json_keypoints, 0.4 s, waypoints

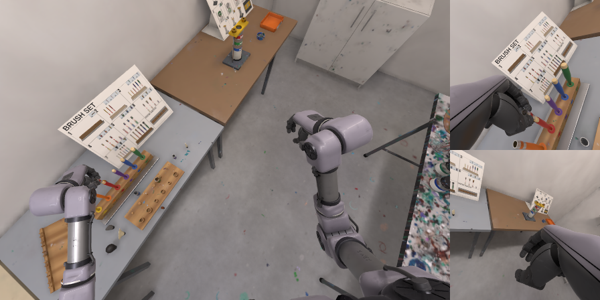R 441 -311 1120, 0 1 -100, 100 0 0, 24, tips 15 27 124, 22 66 125, 5 66 125, -11 40 66, -27 38 60. L 491 434 983, 1 -1 -100, -97 -26 -1, 6, tips 15 -35 124, 21 -56 125, 5 -54 125, -12 -43 56, -28 -40 51. Base. Head -14 68. Camera 216 -13 1685, 37 -9 -93, -23 -97 0
{"right": {"points": [440.9, -311.7, 1240.0, 419.1, -311.0, 1120.0, 462.7, -311.0, 1120.0], "thumb": [15.1, 27.3, 124.0], "index": [22.2, 65.8, 125.0], "middle": [5.0, 65.9, 125.1], "ring": [-11.3, 39.8, 65.5], "little": [-27.1, 37.9, 59.6]}, "left": {"points": [489.7, 435.2, 1103.2, 478.4, 430.5, 983.2, 503.1, 437.0, 983.3], "thumb": [15.4, -34.8, 123.7], "index": [21.2, -56.2, 125.5], "middle": [5.0, -54.5, 125.1], "ring": [-11.8, -42.6, 55.6], "little": [-27.7, -40.0, 50.6]}, "base": [0.0, 0.0, 0.000], "head": [-0.236, 1.182]}

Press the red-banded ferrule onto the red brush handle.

{"right": {"points": [440.5, -311.8, 1239.7, 418.4, -310.9, 1119.7, 462.3, -310.9, 1119.7], "thumb": [15.1, 26.5, 124.0], "index": [22.6, 65.6, 124.9], "middle": [5.0, 66.4, 125.0], "ring": [-11.4, 39.7, 65.2], "little": [-27.4, 38.0, 59.1]}, "left": {"points": [489.2, 434.3, 1097.7, 480.9, 431.2, 977.6, 500.3, 436.3, 977.8], "thumb": [16.6, -50.0, 118.6], "index": [20.2, -46.3, 121.6], "middle": [5.0, -46.6, 121.2], "ring": [-11.5, -41.8, 56.1], "little": [-27.3, -39.2, 51.2]}}
